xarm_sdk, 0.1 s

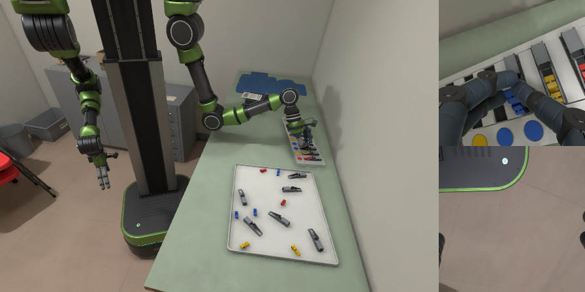R 116 -214 652, 15 3 -99, 98 9 15, 126, tips 0 -75 146, 12 74 147, -12 74 147. L 325 714 880, 8 64 -76, 72 -57 -40, 0, tips 0 8 145, 12 -3 145, -12 -12 147. Base. Camera 1002 104 1476, -76 22 -62, 25 97 3
right.set_servo_cartesian([116.2, -214.2, 652.3, 171.4, -1.1, 95.3])
right.set_gripper_position(850)
right.move_thumb(0.0, -75.0, 145.5)
right.move_index(11.5, 73.8, 146.7)
right.move_middle(-11.5, 73.8, 146.7)
left.set_servo_cartesian([325.4, 714.1, 879.6, -152.4, -30.4, 36.9])
left.set_gripper_position(0)
left.move_thumb(0.0, 8.4, 144.8)
left.move_index(11.5, -3.4, 144.9)
left.move_middle(-11.5, -11.6, 146.6)
base.move(0.0, 0.0, 0.0)

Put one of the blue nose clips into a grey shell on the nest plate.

right.set_servo_cartesian([116.1, -214.2, 652.3, 171.3, -1.1, 95.3])
right.move_thumb(0.0, -74.8, 145.6)
right.move_index(11.5, 73.6, 146.8)
right.move_middle(-11.5, 73.6, 146.8)
left.set_servo_cartesian([325.9, 713.2, 878.0, -148.6, -29.4, 37.4])
left.move_thumb(0.0, 4.2, 143.2)
left.move_index(11.5, -3.0, 144.8)
left.move_middle(-11.5, -4.8, 143.8)
